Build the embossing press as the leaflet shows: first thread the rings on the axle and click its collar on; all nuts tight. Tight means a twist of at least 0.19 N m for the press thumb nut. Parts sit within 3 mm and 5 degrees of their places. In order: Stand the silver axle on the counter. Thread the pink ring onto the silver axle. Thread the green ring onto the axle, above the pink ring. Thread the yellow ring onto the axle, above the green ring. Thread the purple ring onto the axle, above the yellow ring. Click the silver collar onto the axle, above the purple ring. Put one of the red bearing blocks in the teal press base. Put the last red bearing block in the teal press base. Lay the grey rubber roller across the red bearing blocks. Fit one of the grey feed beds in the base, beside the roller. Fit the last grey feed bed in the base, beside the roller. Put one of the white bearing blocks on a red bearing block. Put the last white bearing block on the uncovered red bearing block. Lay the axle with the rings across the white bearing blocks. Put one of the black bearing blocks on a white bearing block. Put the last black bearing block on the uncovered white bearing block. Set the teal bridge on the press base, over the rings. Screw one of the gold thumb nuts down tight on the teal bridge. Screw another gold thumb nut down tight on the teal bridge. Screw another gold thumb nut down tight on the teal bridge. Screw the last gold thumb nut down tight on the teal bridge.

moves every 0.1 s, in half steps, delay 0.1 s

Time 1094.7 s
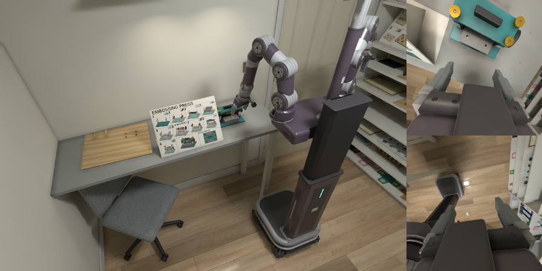C540 R734693613500600500594500534094e695603566 L544737581486595528587499549094e565616549

L506504483503524503500
L503502490504514501500
L502500494502506501500
L501500496500502500500
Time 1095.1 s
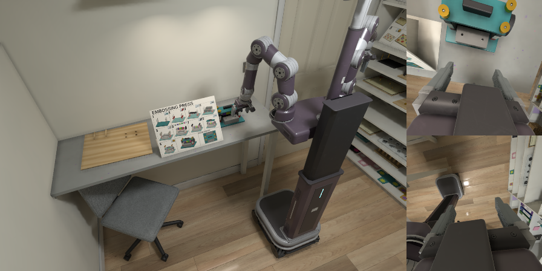C540 R734693613500600500594500534094e695603566 L545738578488594532594500535094e563616548

hold
hold
hold
hold
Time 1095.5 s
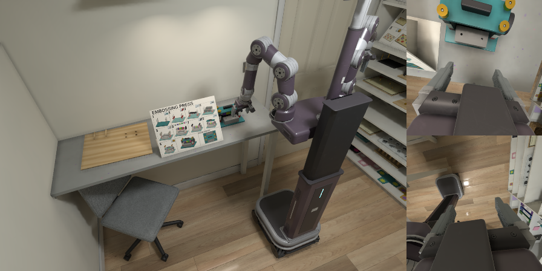C540 R734693613500600500594500534094e695603566 L545738578488594532594500534094e563616548

L498500499
hold
L498500499
hold
